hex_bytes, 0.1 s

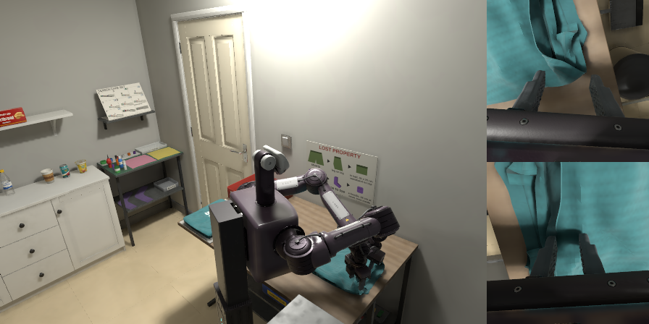R 490 1058 1163, -16 99 4, -68 -14 72, 27. L 410 1018 1046, 8 98 17, 32 14 -94, 55. Base. Camera 1100, -3 39 92, 100 7 0

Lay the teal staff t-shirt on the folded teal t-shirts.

7F87A57D8800800800C09800800800800800800802800800800
